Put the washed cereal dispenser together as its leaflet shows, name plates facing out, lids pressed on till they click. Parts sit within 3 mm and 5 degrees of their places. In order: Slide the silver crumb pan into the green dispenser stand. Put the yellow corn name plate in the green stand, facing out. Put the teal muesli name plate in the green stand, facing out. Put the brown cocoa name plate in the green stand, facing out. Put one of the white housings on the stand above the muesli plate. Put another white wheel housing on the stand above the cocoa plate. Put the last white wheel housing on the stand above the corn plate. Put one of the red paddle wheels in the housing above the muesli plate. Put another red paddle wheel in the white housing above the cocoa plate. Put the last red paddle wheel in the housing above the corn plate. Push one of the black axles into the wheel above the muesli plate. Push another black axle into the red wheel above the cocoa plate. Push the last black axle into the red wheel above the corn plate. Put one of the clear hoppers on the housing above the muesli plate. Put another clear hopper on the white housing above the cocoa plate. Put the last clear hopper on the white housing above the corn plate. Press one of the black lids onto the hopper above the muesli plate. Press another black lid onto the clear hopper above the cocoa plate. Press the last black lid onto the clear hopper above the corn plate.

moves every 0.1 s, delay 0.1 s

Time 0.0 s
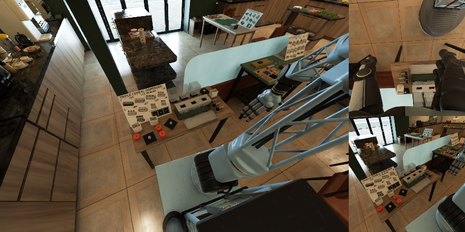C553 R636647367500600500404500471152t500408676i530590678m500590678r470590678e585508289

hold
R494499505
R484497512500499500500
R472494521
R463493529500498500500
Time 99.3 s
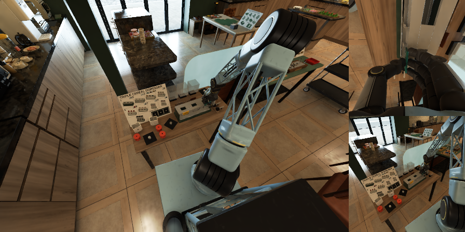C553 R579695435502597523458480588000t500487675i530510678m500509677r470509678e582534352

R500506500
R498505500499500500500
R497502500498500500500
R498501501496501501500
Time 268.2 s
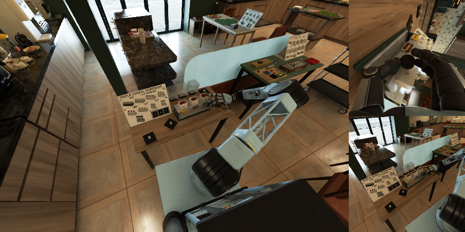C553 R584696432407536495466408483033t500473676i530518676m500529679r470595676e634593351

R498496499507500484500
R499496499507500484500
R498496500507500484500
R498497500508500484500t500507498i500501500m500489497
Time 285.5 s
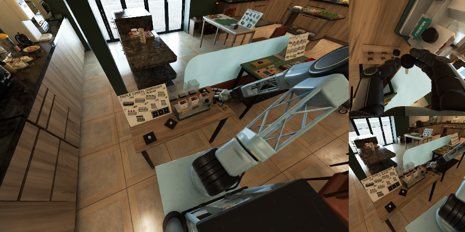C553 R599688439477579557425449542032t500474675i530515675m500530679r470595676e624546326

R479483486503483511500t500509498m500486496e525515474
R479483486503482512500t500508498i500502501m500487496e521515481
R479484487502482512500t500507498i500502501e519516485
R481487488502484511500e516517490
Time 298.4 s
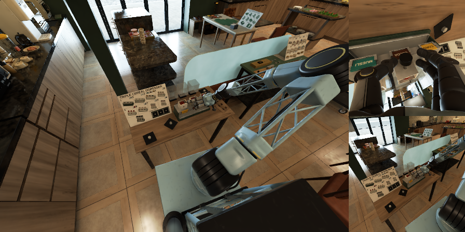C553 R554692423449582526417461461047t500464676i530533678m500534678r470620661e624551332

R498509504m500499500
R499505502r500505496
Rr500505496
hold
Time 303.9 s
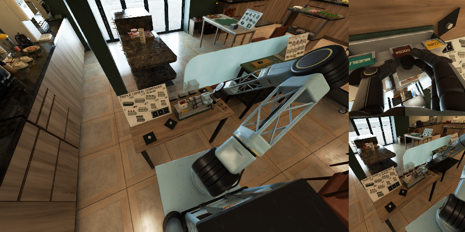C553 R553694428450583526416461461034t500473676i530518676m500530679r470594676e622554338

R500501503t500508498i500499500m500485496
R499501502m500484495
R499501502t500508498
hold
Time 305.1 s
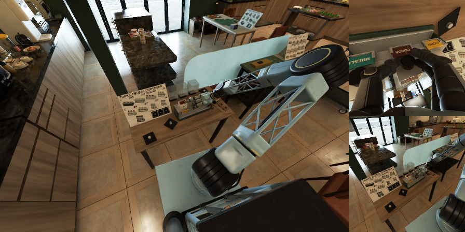C553 R552694429450583525416461461035t500473675i530517676m500531679r470594676e622553339

R499501501t500498500i500502500
Rt500497500i500503500m500500499r500502499
Rt500493501i500507501m500503500r500506498
Rt500490501i500512501m500504499r500518491
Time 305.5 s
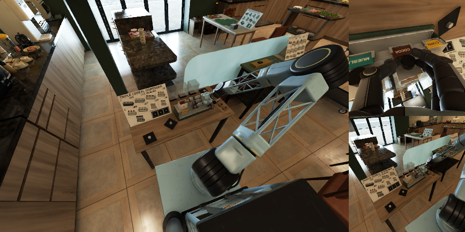C553 R552694429450583526416461461037t500473675i530519676m500533679r470594676e622554339

Rt500489501i500511501m500503499r500518490
Rt500488502i500508501m500500499r500516490
Rt500488502m500498500r500514490
Rm500497500r500511492
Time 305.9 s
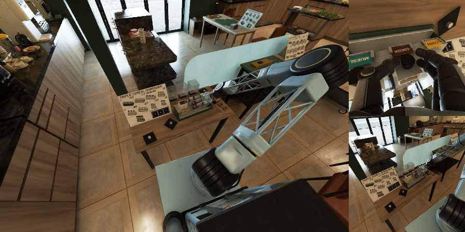C553 R552694429450583526416461461044t500469674i530530677m500536678r470613666e622554339

R502498498t500489502r500507494
R504489493t500488503
R505480489r500503498
R505475488t500501500r500504496
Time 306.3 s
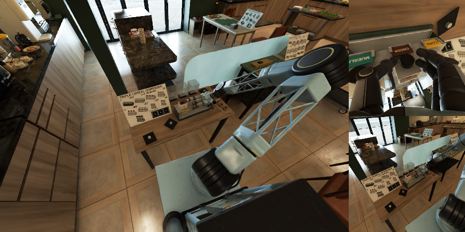C553 R553692427450583526416461461050t500460676i530532678m500533678r470622660e622552336

R505479490t500507499r500503497
R504485494t500508499r500501499
R501492496
R500497499
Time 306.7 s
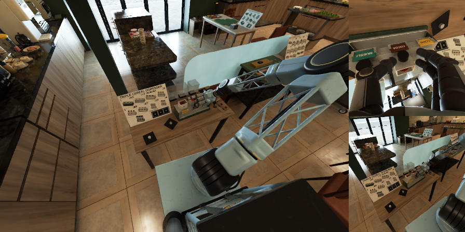C553 R555684423450583526416461461048t500462676i530532678m500533678r470625657e621545329

hold
hold
hold
hold
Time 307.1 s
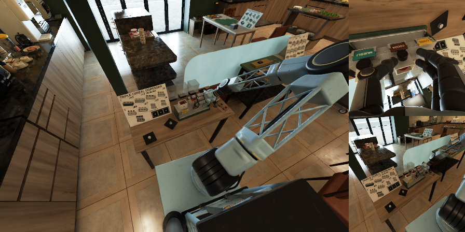C553 R555683423450583526417461461045t500465676i530532678m500533678r470625657e622545328

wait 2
R506498504500504499500t500499500i500502501m500501500
R512496508500509499500
R518493513499513499500e488486498
R523493516499516499500i500501500
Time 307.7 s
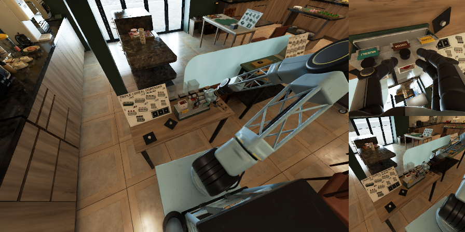C553 R557682425452583529414462466046t500464676i530533678m500533678r470625657e620544328

R526492518499518498500
R526493518498519498500
R526493519498520498500
R526495519498519498500
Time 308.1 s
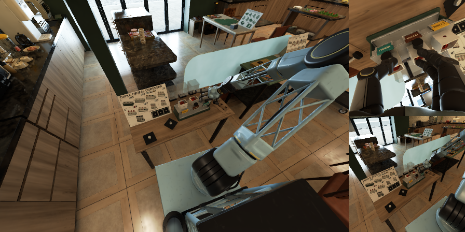C553 R568679432462584537408463490047t500464676i530534678m500534678r470625657e614537328

R526496519498519498500
R526496519498519498500
R526496519498519498500
R526497519498519498500
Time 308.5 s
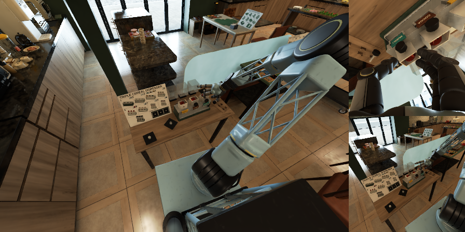C553 R579677441475586544408464517047t500464676i530534678m500534678r470625657e604533332

R526498519498519498500
R525499519498519498500
R522503517498517498500
R518508514498514499500
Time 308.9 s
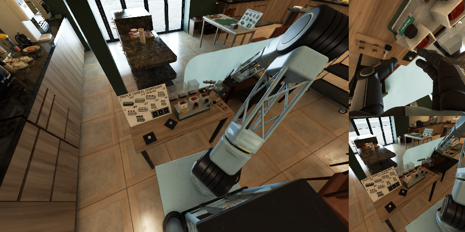C553 R591676449488588546416467543047t500464676i530534678m500534678r470625657e593530339

R513512510498510499500
R510512507499507499500
R508514506499506499500
R509519507499507499500
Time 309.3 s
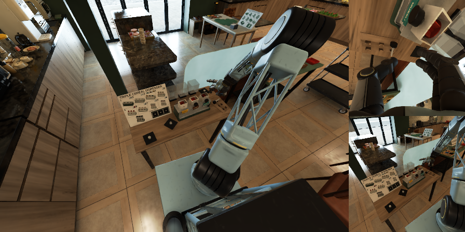C553 R597680453496589545424468556047t500464676i530534678m500534678r470625657e586532346

R512531509499509499500
R514542510499510500500
R515549511499510500500
R514549510499510500500
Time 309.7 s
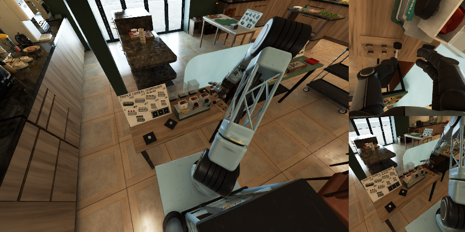C553 R603692457502590544431469566047t500464676i530534678m500534678r470625657e585540357

R510542508499509499500
R508534506499507499500
R506523504500505499500
R504514503500503500500
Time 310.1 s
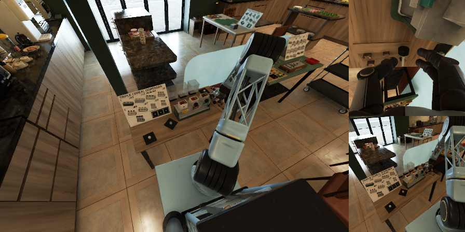C553 R608710461507591541440471575047t500464676i530534678m500534678r470625657e584553368

R502507500
R500502500
hold
hold
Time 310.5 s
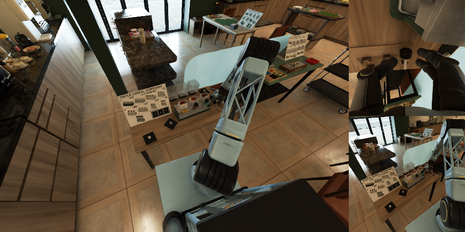C553 R609714462508591541442471576047t500464676i530534678m500534678r470625657e584556371

hold
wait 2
R500501501498499502500
R500502502496499505500
R500505503496499506500e507508502
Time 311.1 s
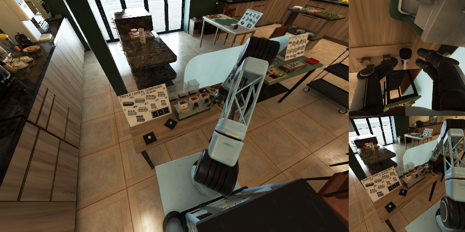C553 R609714462507591540442471576047t500464676i530534678m500534678r470625657e585556371

R500507502496499506500
R499513501497499504500
R500517501
R499517500
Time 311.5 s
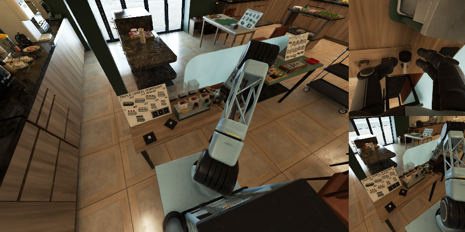C553 R609718463500594535443471577047t500464676i530534678m500534678r470625657e587561372

R500511500
R500505499
Rt500499500
Rt500503501i500496500m500496500
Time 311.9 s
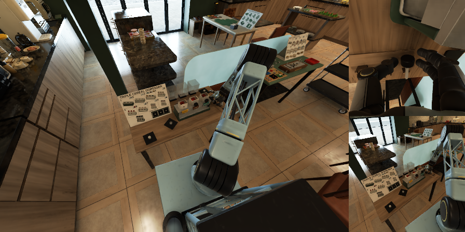C553 R609722463500594535443471577045t500466676i530534678m500534678r470625657e589564374

Rt500504501i500494500m500493500
Rm500495500
Rt500505500i500494500m500499500
Rt500505500i500494500m500501500
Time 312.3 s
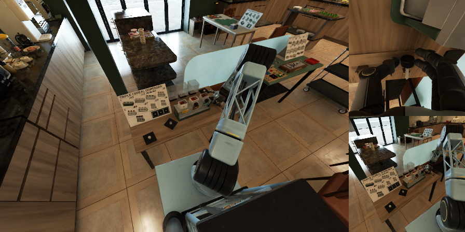C553 R608722463500594534443472577038t500469676i530529678m500530678r470625657e588564374

Rt500502499i500498499m500497499r500499501
Rt500508497i500494497m500490497r500495505
Rt500515494i500489495m500483495r500493506
Rt500518494i500487496m500482495r500493506
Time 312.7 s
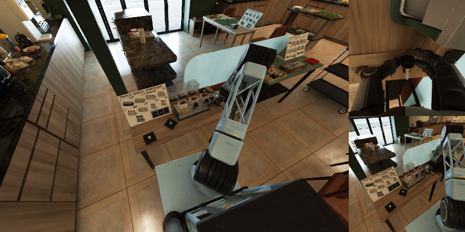C553 R608723462500594535443471577035t500472675i530524677m500530678r470623658e588564374

Rt500518494i500490497m500481495r500492506
Rt500511497i500499500m500483496r500492506
Rt500504499i500506502m500486497r500492506
Rt500503500i500508503m500487497r500492505
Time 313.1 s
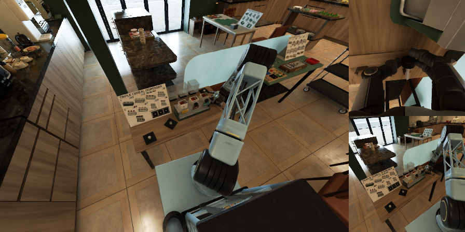C553 R608723462499594535443471577032t500476674i530512673m500531679r470614666e589564374

Rt500504499i500505502m500486497r500492505
Rt500507498i500501500m500486496
Rt500509497i500498499m500485496r500494503
R500501500t500510497i500497499
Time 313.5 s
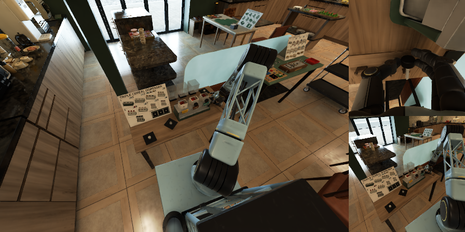C553 R608723463499594535443471577033t500474675i530519676m500530679r470605672e589564373

R500497500t500511496i500497499m500484495r500496502
R500489500t500512496i500497499m500483495r500496502
R500484500t500509497i500499500m500484496r500495502
R500486500t500504499i500504502m500488497
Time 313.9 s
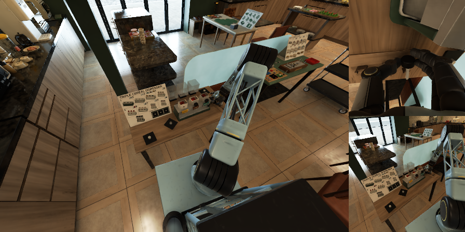C553 R608721462499594535443471577033t500475675i530515675m500530678r470600674e588563373

R500492500t500503499i500505502m500489497r500497501
R500497500r500498501
Rt500504499m500490498
Rt500505499
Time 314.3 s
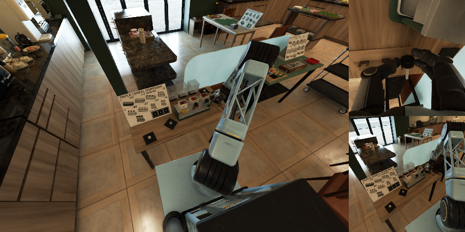C553 R608717462499594535443471577034t500473675i530519676m500530678r470595676e587560372

Rt500506499m500490498
hold
hold
hold
R497488498499499500500t500505499m500491498
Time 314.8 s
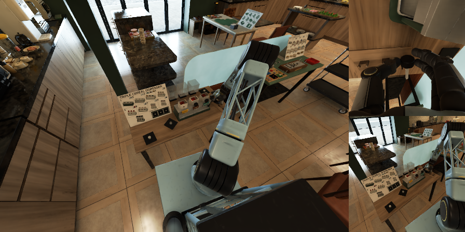C553 R608717462499594535443471577034t500473676i530520676m500529679r470594677e587560372

R493475495498497499500
R489460492497495498500t500506498
R487452490496494498500r500501499
R487447490496493498500t500507498
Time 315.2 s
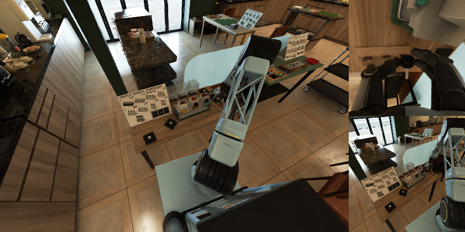C553 R606708460499595533440473575034t500472676i530520676m500529679r470594677e583553369

R486447490495493498500t500508498i500499500m500489497e470465482
R487451491495494498500i500498500m500488497
R487459492496495498500t500510497i500497499m500487496
R490470492497495498500i500497499
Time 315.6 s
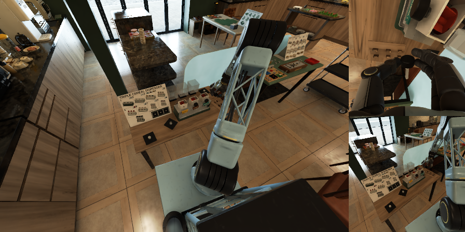C553 R600687456499596527432479570033t500473676i530519676m500529679r470595676e572538361

R491479493497495498500m500486496
R489487493496495498500i500499500m500487496
R487490491496495497500t500506498i500502501m500489497r500499501
R481493485495491496500t500503499i500505502m500492498r500501500
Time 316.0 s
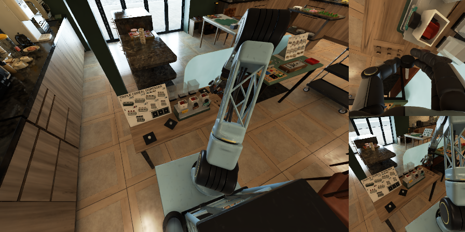C553 R596677453500597523426484566033t500473676i530516676m500529679r470595676e566532356

R473493480494488494500r500505498
R468494477493485492500i500503501r500506497
R466494476493484491500t500506499i500499500m500491498r500504498
R466495475493484491500t500508498i500498499m500489497r500499500
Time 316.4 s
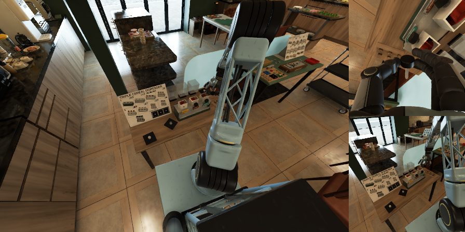C553 R586674445505599516416495554034t500472676i530521677m500529679r470598675e557527353

R466495475493484491500t500509498i500497499m500488497r500497501
R465495474494484490500i500497499r500497502
R465494475495484489500t500509497m500487496r500498501
R465494474496484489500m500488497r500498501
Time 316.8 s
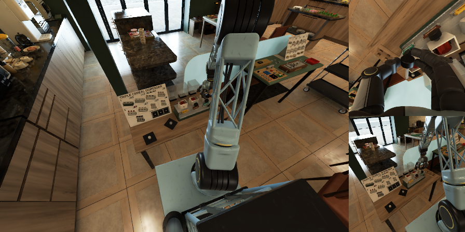C553 R572672434515598510406511532033t500473676i530518676m500529679r470597675e543522348

R465494474496484489500t500507498r500498501
R465495474497484489500i500501500m500489497
R466495475498484489500t500506498
R466498474499484489500e476492480
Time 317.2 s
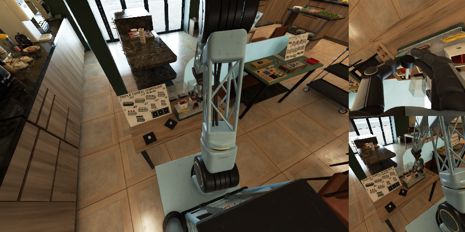C553 R557670423528595510404527508033t500473676i530517676m500530679r470595676e529517340

R467500474499485489500i500501500m500490497e483493482
R469506476500486490500m500489497
R472511479500487492500t500504499i500502501m500490498
R478513483500490493500t500503500i500503501m500491498r500504498
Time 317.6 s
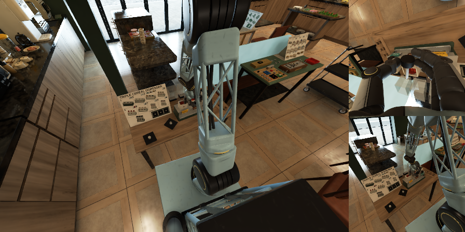C553 R544669413539590518410541487033t500473676i530519676m500530679r470595676e519514333

R485512488500492495500r500507497
R488511490500494496500t500503499r500508496
R489512491501495497500m500493498r500507496
R486522489501494496500r500505497
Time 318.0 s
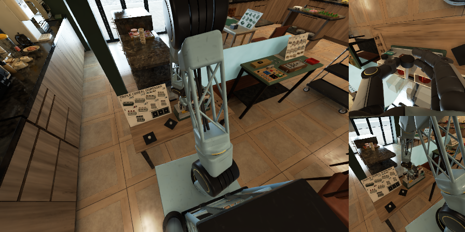C553 R537675407544587523416549476034t500472677i530521677m500529679r470601674e509516331

R484531486501492495500r500505497e460520509
R485536488501493495500t500505499m500492498r500503498e457525512
R490534491501495497500t500506499i500499500r500499500e459527512
R496525496t500507498i500498499m500491497r500494503
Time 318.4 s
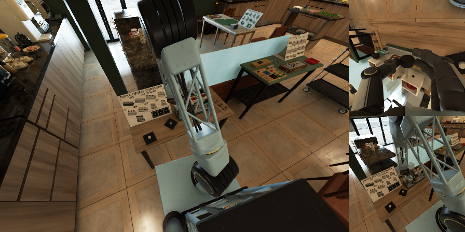C553 R531686403547584529422554469034t500472676i530521677m500529679r470607670e494523335

R498516498t500508497i500497499m500490497r500492504
R500507499500499500500m500489497r500493504
R500503499t500505499i500501501m500491498r500495503
Rt500503499i500502501m500492498r500500501
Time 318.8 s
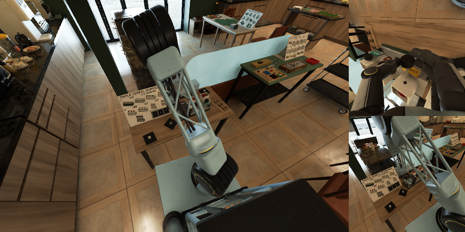C553 R530694402547583530424555467033t500473676i530519676m500529679r470600674e485530338

Rr500503498
Rt500504499r500505497
hold
hold
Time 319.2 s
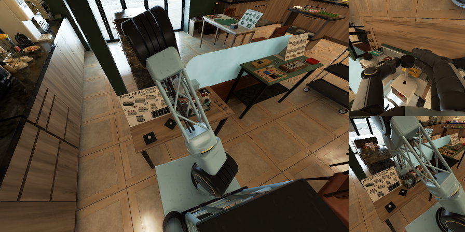C553 R530694402547583530424556467034t500472676i530520677m500529679r470600673e484530338

R500497505502500500500
R499495510503499501500
R497496511
R497498510
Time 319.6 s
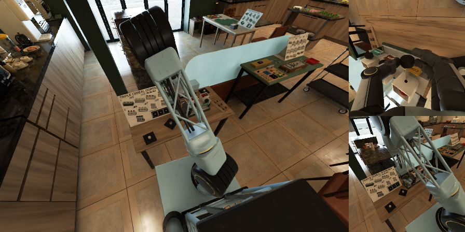C553 R530693404547582532424556468034t500472676i530521677m500529679r470603672e484530337

R498499507498500504500
R499499505496500508500r500501500
R502498503496500510500t500505499m500492498r500500501
R503499502496500510500t500506499i500499500r500497502
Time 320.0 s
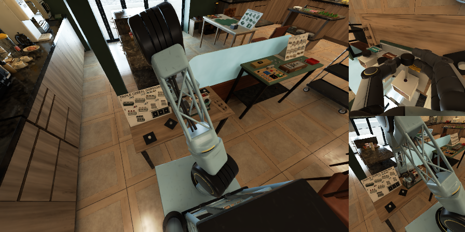C553 R529693407542586531421551466032t500473676i530521677m500528678r470603672e491528340

R501500501496500510500t500506498i500499499m500492498r500495502
R501499502496500509500t500507498i500498499m500491498r500497502
R502499502496500509500r500496502
R501499502496500509500r500495502
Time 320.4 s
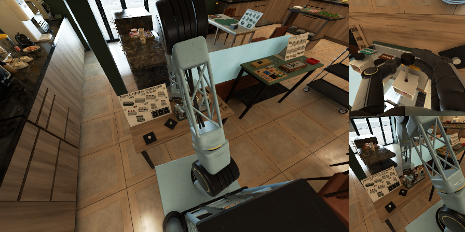C553 R529692407530592526415538464031t500474676i530519677m500528678r470600674e506523343

R501499502497499508500r500498501
R501499502497499508500t500505498r500498501
R500499502498500506500t500505499m500492498r500499500
R499500502500500501500i500501501r500499500
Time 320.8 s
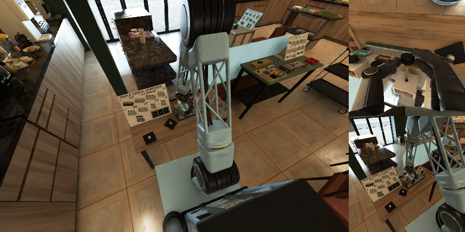C553 R529692407520596521412527462031t500474676i530519676m500528679r470597676e522521345

R497501501502500495500r500501499
R496501500504500492500t500504499r500502499e466504497
R497500500505500490500r500503499e463506496
R498501499505500489500t500499500i500504501m500499500r500512493
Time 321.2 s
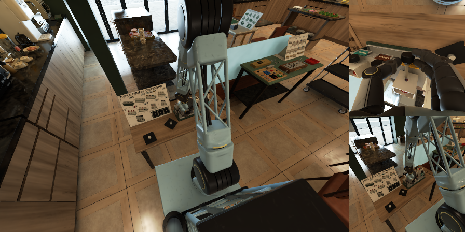C553 R529692408524594523413531463026t500475676i530520677m500525678r470596675e517522345

R496501499505500488500m500502501r500526483e458511495
R496501500505500487500e462512496
R499501500505500488500i500501500r500517488e471511499
R499501500502500497500
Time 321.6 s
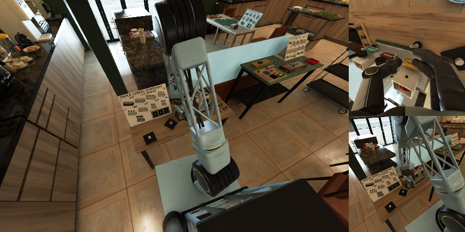C553 R528692408539587529419547466025t500475676i530523678m500523678r470618662e502525343

R501499501497500507500
R504498501494500512500
R504498502494500513500e542489504
R501499502495500513500e540491504
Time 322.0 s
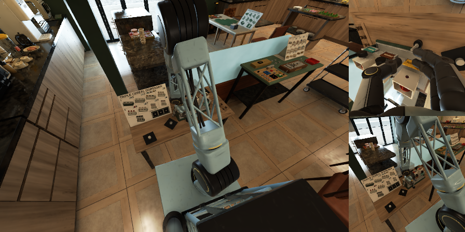C553 R528692408535590527417543465025t500475676i530523678m500523678r470625657e507524344

R501499502495500512500
R503499501496500510500e541496505
R503499501496500509500e539497504
R501499501496500509500
